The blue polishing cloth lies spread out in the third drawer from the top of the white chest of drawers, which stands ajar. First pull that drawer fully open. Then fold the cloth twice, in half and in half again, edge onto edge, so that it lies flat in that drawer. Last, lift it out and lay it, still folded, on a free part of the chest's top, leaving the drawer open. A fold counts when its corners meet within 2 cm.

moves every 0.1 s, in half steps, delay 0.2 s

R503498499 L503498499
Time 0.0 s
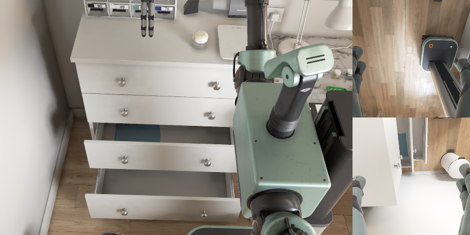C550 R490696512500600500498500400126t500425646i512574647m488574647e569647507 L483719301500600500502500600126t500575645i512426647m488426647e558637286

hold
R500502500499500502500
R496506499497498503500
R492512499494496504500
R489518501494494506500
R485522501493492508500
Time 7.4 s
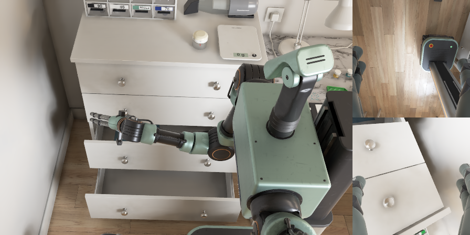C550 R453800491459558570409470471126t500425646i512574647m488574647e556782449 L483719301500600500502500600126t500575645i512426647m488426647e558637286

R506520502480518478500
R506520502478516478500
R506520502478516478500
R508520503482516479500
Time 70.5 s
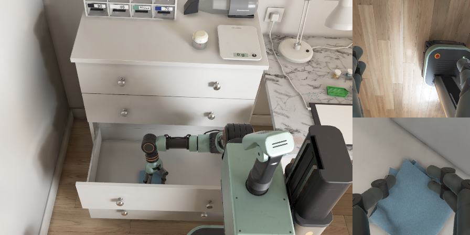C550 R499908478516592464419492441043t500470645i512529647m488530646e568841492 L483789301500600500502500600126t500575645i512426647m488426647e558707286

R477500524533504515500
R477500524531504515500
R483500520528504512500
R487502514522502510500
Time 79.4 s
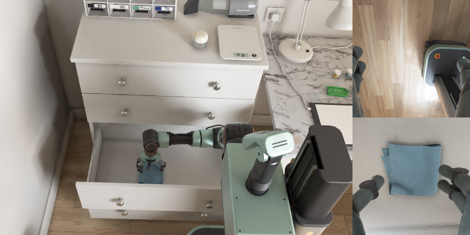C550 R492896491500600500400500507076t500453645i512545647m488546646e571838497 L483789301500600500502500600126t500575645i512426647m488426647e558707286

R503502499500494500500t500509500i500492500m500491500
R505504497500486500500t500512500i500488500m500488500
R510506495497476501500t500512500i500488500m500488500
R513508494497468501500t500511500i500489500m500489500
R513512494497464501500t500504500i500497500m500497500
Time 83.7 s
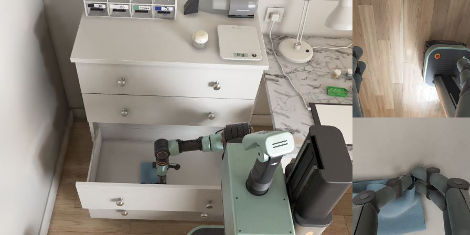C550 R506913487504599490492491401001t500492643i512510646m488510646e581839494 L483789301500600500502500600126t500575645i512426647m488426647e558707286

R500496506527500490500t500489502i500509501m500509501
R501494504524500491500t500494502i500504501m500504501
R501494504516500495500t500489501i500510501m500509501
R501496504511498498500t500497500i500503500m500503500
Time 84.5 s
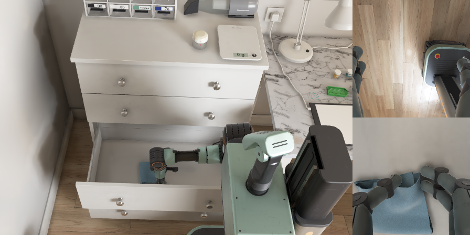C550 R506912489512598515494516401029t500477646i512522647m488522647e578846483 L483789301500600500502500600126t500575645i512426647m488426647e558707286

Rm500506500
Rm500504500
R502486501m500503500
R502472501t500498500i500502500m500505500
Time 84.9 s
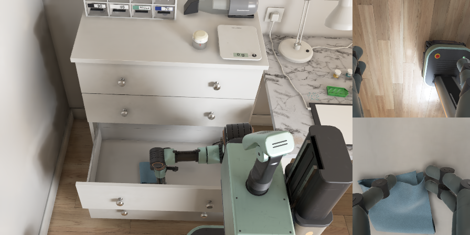C550 R506912490512598516494517402041t500470646i512528647m488528646e578846483 L483789301500600500502500600126t500575645i512426647m488426647e558707286

R497468501499502502500t500490500i500510500m500511500
R496474501499508504500t500486500i500514500m500513500
R495480503496516505500
R492484504494526506500
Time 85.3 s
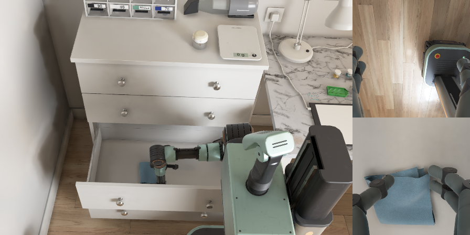C550 R506906491511598516491517402058t500462646i512536647m488538647e578844486 L483789301500600500502500600126t500575645i512426647m488426647e558707286

R490486505493530508500
R490488505492532510500
R490488505490534509500
R490488505490534509500
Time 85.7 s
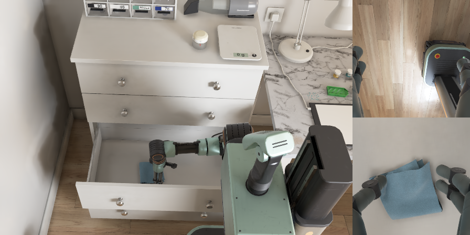C550 R503904491508599509470511405069t500456646i512542647m488543646e578841492 L483789301500600500502500600126t500575645i512426647m488426647e558707286

R488488504492532510500
R490488503492528510500
R493490502494522506500
R495494503496516505500
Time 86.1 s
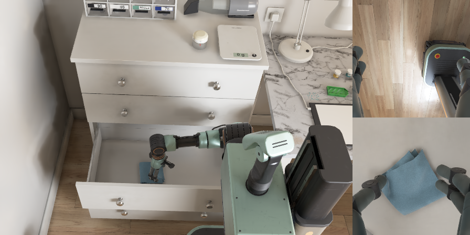C550 R501901492502600501447502415070t500456646i512542647m488543646e578836499 L483789301500600500502500600126t500575645i512426647m488426647e558707286

R497496501
R502496501499504502500
hold
R500498500
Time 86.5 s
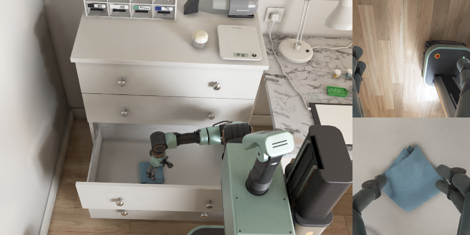C550 R500900492500600500441500420070t500456646i512542647m488543646e579834501 L483789301500600500502500600126t500575645i512426647m488426647e558707286

R500500500500498500500t500502500i500498500m500497500
R502500501500494500500t500505500i500495500m500495500
R503500503500488500500m500495500
R506502506501480498500t500505500i500495500m500496500
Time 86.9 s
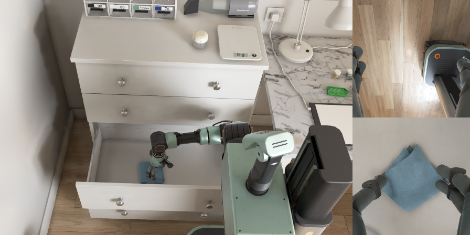C550 R500901492500600500441500419068t500457646i512542647m488542646e579834501 L483789301500600500502500600126t500575645i512426647m488426647e558707286

R508504509501472498500t500504499i500497499m500496500
R507504511501466498500t500501500i500498500m500498500
R509506511501464498500t500501500
R509506510500464500500
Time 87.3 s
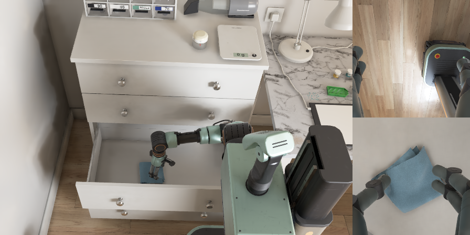C550 R501902494501600500459500409056t500463645i512536647m488536646e579834502 L483789301500600500502500600126t500575645i512426647m488426647e558707286

R509504510500464500500
R509504510503464499500
R509506510503464499500
R509506510501466498500
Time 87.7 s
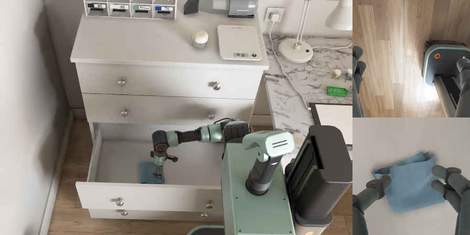C550 R503903497502600501485501401056t500463645i512536647m488536646e580832503 L483789301500600500502500600126t500575645i512426647m488426647e558707286

R509504511501466498500
R509504511501464498500
R509506510501464498500
R508506509500466500500
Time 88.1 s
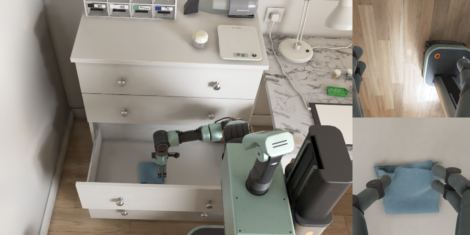C550 R505904499503600502512502401056t500463645i512536647m488536646e581831504 L483789301500600500502500600126t500575645i512426647m488426647e558707286

R508504509500468500500
R506502506501476498500
R505500504502484501500
R501500503502492501500
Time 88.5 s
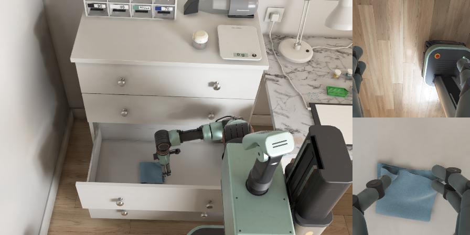C550 R506906501503600503534501406056t500463645i512536647m488536646e582830504 L483789301500600500502500600126t500575645i512426647m488426647e558707286

R502498501500498500500
hold
hold
R501500498506498502500t500502500i500497500m500498500
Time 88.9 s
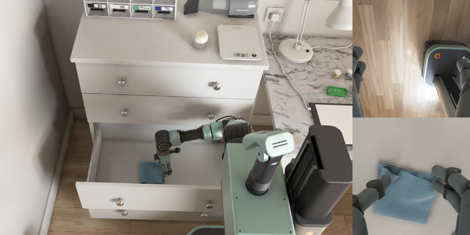C550 R507906501503600503538502407056t500463645i512536647m488536646e582830505 L483789301500600500502500600126t500575645i512426647m488426647e558707286

R501502496514496503500i500498500
R501504492521494505500t500508499i500494499m500494500
R501506492527494507500t500502500i500498500m500499500
R501506492531494508500t500508499i500493499m500494499
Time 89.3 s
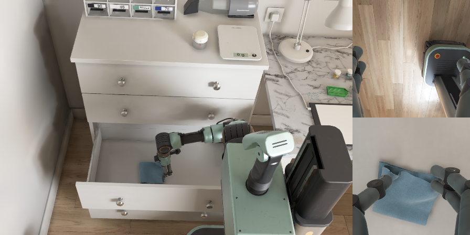C550 R507906501501599510540509409053t500465645i512534647m488535646e583832503 L483789301500600500502500600126t500575645i512426647m488426647e558707286

R503506492531494508500t500499500i500500501m500499500
R503506492525494506500i500501500
R502506494518496504500
R501510498
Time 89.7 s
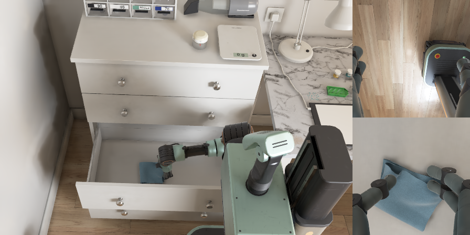C550 R507908499494594532543532416045t500469645i512531647m488531646e588842488 L483789301500600500502500600126t500575645i512426647m488426647e558707286

R500516500500498500500t500498500i500502500m500502500
R499512502488502498500
R500508506479504495500t500497500i500503500m500504500
R499508510475506494500
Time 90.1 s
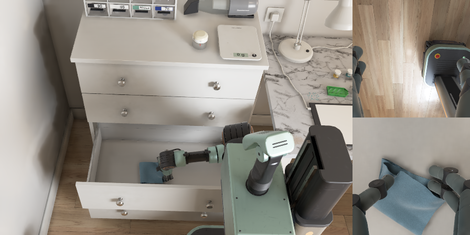C550 R506911499494594534544533417048t500467645i512532647m488530646e589843484 L483789301500600500502500600126t500575645i512426647m488426647e558707286

R499508510473506493500t500496501i500504500m500508501
R499508510475506494500m500509501
R501508511477506494500t500496500i500504500m500511501
R501506509480506495500t500497500i500503500m500512501
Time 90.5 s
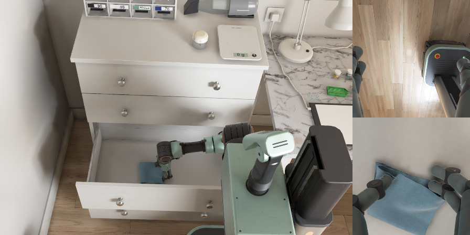C550 R506912501500599514541513410055t500463646i512536647m488533646e584837496 L483789301500600500502500600126t500575645i512426647m488426647e557707286

R502506507486506497500t500497500i500503500m500512502
R502504507492504499500t500496500i500504500m500512501
R502502507498504499500t500496500i500504500m500511501
R501504504500504500500t500494500i500505500m500511500
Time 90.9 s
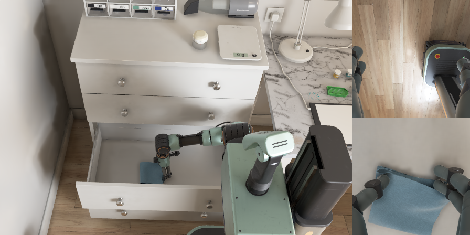C550 R506913502503600503538502407065t500459646i512540647m488542647e581834500 L483789301500600500502500600126t500575645i512426647m488426647e558707286

R501504504500504500500t500495500i500505500m500510500
R503502505500504500500t500495500i500505500m500509500
R503502505500504500500t500497500
Rm500503500
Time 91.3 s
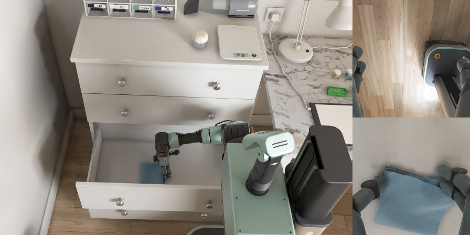C550 R506913503503600502535501406077t500454646i512544647m488551647e581834501 L483789301500600500502500600126t500575645i512426647m488426647e558707286

R501500503t500498500i500503500
R502486501t500498500m500500499
R501472498t500501500i500499500m500498500
R499470496500504500500m500495500
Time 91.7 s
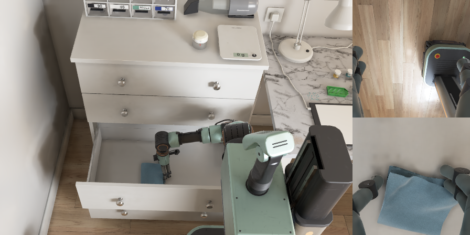C550 R506913504503600502534501406083t500451646i512548647m488555646e581833502 L483789301500600500502500600126t500575645i512426647m488426647e558707286

R497474495500510500500m500494501
R496478492500520500500m500494501
R495480490499528502500t500498500m500499500
R493482489499532502500t500503500i500495500m500497500
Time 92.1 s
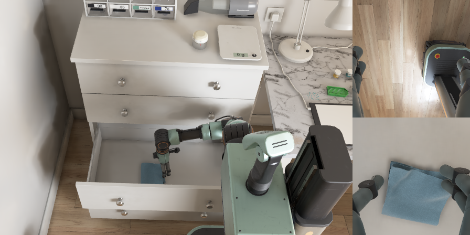C550 R505907503503600502526501404079t500452646i512547647m488549647e581830505 L483789301500600500502500600126t500575645i512426647m488426647e558707286

R494484487499532502500t500501500i500499500
R492484487499534502500t500505500i500496500m500495500
R494484487499536502500t500499500i500502500m500498500
R492482485499536502500t500499500
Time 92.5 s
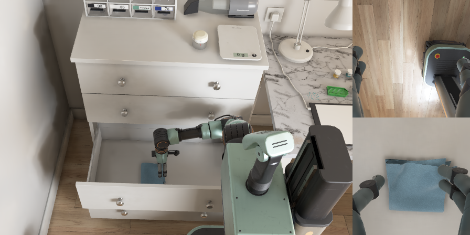C550 R504903500502600501502501400075t500454646i512544647m488546647e580830505 L483789301500600500502500600126t500575645i512426647m488426647e558707286

R492482487499534502500
R494484487499532502500
R494486487499530502500
R495488490499522502500
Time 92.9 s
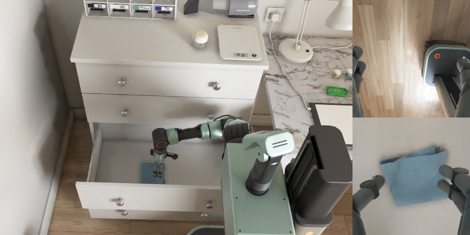C550 R502900497501600500476500403076t500453646i512546647m488545647e580830505 L483789301500600500502500600126t500575645i512426647m488426647e558707286

R497492495500514500500
R499494497500508500500
hold
hold
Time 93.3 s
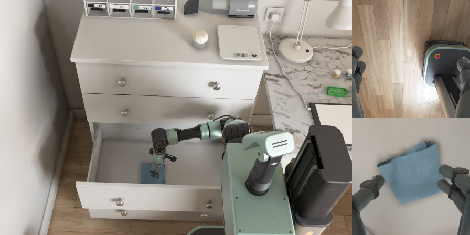C550 R501898496500600500464500407076t500453646i512546647m488545647e579830505 L483789301500600500502500600126t500575645i512426647m488426647e558707286

hold
R504504495500506500500t500508500i500492500m500492500
R506510487500514500500t500511500i500488500m500488500
R508516477500524500500t500511500i500488500m500488500
R510518470500532500500t500503500i500498500m500498500
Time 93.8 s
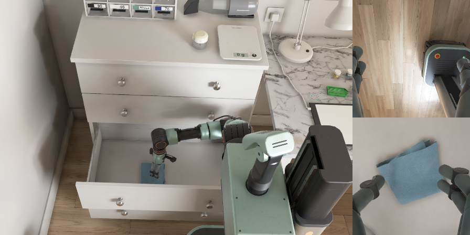C550 R501899495500600500461500408068t500457646i512542647m488542647e580832504 L483789301500600500502500600126t500575645i512426647m488426647e558707286

R511520468501536498500t500509498i500493499m500493499
R511522468499536497500t500503500i500498500m500498500
R510522470498534499500t500509499i500493499m500492499
R509520473500530500500t500498500i500500501m500501500
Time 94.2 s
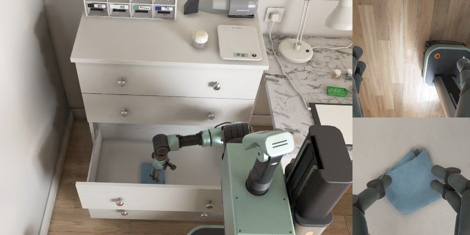C550 R503903489501600500443500418053t500465645i512535647m488534647e581836498 L483789301500600500502500600126t500575645i512426647m488426647e558707286

R506516481500520500500t500498500i500501500
R504516489500512500500
R504518495
R501518498
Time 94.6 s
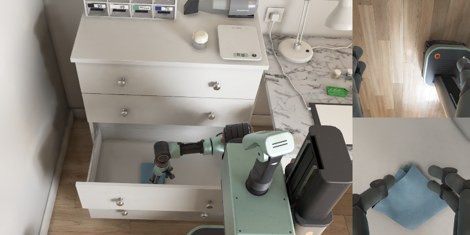C550 R505908483501600499426500433047t500468645i512532647m488532646e583841490 L483789301500600500502500600126t500575645i512426647m488426647e558707286

R500520500
R500518500t500502500i500497500m500497500
R504512501t500504500
R503502503t500503500
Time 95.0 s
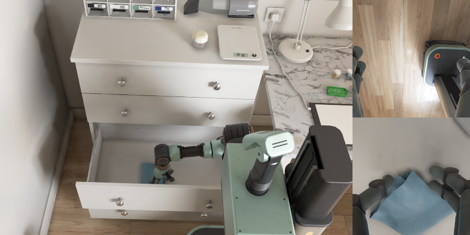C550 R505912483501600499425500434048t500467645i512532646m488533646e583843488 L483789301500600500502500600126t500575645i512426647m488426647e558707286

R505500504500498500500t500502500i500498500m500498500
R505500504t500507499i500494499m500494499
R507500504t500512497i500490498m500490498
R507500504500498500500t500513497i500489498m500489498
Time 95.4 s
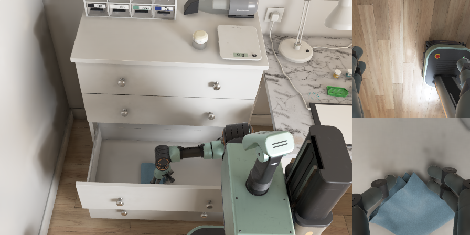C550 R505913484501600499426500433042t500471645i512530646m488530646e583842488 L483789301500600500502500600126t500575645i512426647m488426647e558707286

R505498504t500512497i500489498m500489498
R505498504500498500500t500511497i500490498m500489498
R505498504500498500500t500510497i500491498m500490498
R506498502500498500500i500493499m500492499
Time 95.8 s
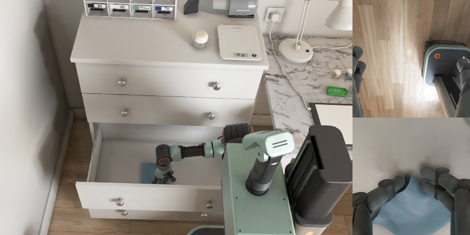C550 R507914484501600499426500432018t500484642i512519644m488519644e584842489 L483789301500600500502500600126t500575645i512426647m488426647e558707286

R502498501500498500500t500502501i500496500m500497500
Rt500498503i500500502m500500502
Rt500496503i500502502m500502502
Rt500496503m500502502
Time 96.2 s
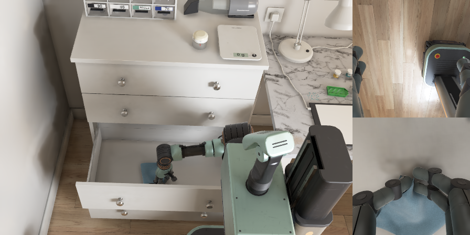C550 R507913485501600499427500431000t500493640i512509643m488510643e584841490 L483789301500600500502500600126t500575645i512426647m488426647e558707286

Ri500501501
Rt500497502i500502501m500501501
Ri500501501
R502498501501500496500i500501501m500502501
R504496506506500487500t500496501i500503501m500503501
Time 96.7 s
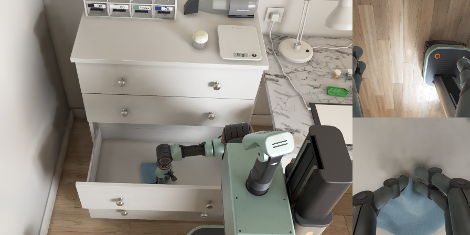C550 R507913485501600499427500431007t500488644i512512645m488512645e584841490 L483789301500600500502500600126t500575645i512426647m488426647e558707286

R506494506511502480500t500494501i500506501m500506501
R505494504511504479500t500491501i500509501m500509501
R506494502511506480500t500494500i500506500m500506500
R506494502509506486500t500492500i500507500m500509500
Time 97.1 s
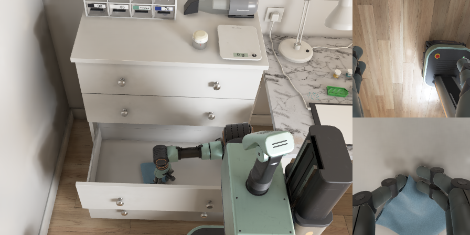C550 R508913486513599505427513433019t500482645i512518647m488517646e579844485 L483789301500600500502500600126t500575645i512426647m488426647e558707286

R505496504507506492500t500496500i500504500m500505500
R503496503504506493500t500494500i500506500m500507500
R504496501503506497500t500495500i500505500m500505500
R506498502503506499500t500494500i500506500m500506500
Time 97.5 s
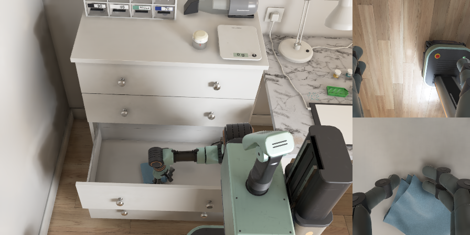C550 R510912487522597509426523437033t500475646i512524647m488525646e576846482 L483789301500600500502500600126t500575645i512426647m488426647e558707286

R508498503502504501500
hold
R502496501m500502500
R500484500
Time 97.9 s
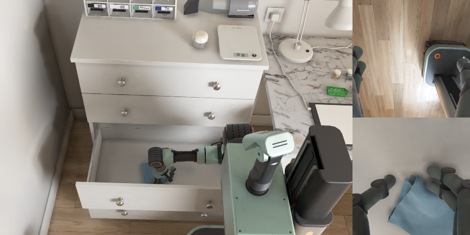C550 R510912487522597510424524440044t500469646i512529647m488530646e576846482 L483789301500600500502500600126t500575645i512426647m488426647e558707286

R499472502t500494500i500506500m500506500
R494468504499502504500t500486500i500514500m500513500
R488470511496502507500t500485500i500515500m500514500
R478474520494504513500
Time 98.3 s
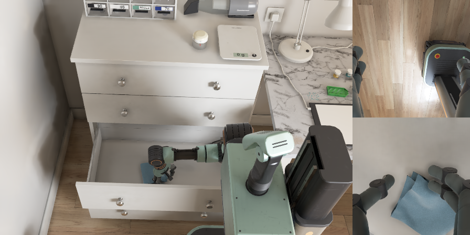C550 R510908487522597510424523440051t500466646i512533647m488533646e576845484 L483789301500600500502500600126t500575645i512426647m488426647e558707286

R469476528494506519500
R466476531492506523500
R467478529490506522500
R473480525492504516500
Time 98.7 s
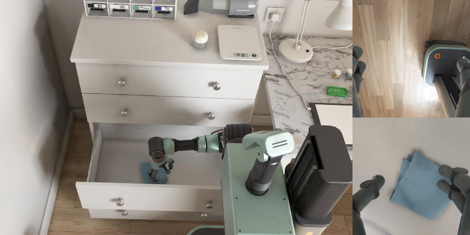C550 R503902493509599504419510442076t500453646i512546647m488545646e577838496 L483789301500600500502500600126t500575645i512426647m488426647e558707286

R482486517496504511500
R491494508498502506500
hold
R500498500
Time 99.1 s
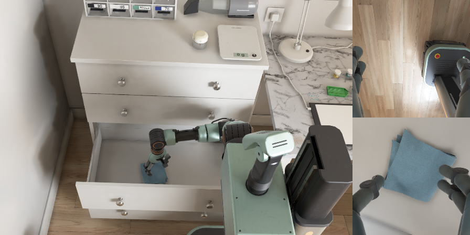C550 R499899496500600500417501444076t500453646i512546647m488546646e577832503 L483789301500600500502500600126t500575645i512426647m488426647e558707286

hold
R502498501500498500500t500506500i500495500m500495500
R504500501500492500500t500511500i500489500
R504502499500486500500t500506500m500495500
R506502502500476500500t500505500i500495500m500495500
